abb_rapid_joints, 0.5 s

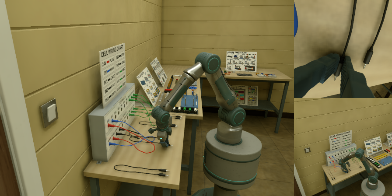R joints -42 28 111 -17 60 -128, 390 239 12, -5 -39 -92, 3 -92 39, 9. Torso joints 28. Base. Camera 125 1365 716, 30 -89 -34, -95 -32 0
MoveAbsJ [-42.1,27.6,111.0,-17.3,60.4,-128.1], vmax, fine, tool0;
g_MoveTo 9.0;
Set_torso [28.0];
Set_base [0.0,0.0,0.0];

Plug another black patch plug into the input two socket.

MoveAbsJ [-42.4,24.8,109.3,-16.1,64.5,-129.7], vmax, fine, tool0;
g_MoveTo 4.9;
